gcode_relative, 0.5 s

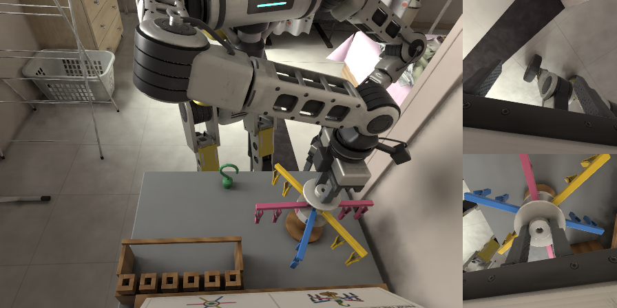R 457 -36 960, 0 0 -100, 92 -38 0, 31. L 219 250 642, 0 0 -100, 26 -97 0, 110. Base. Camera 642 -372 1405, -57 34 -74, 43 90 7

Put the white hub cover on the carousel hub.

T1 G91 G1 X1.7 Y-0.1 Z-4.7 A0.0 B0.0 C0.0 S20.7
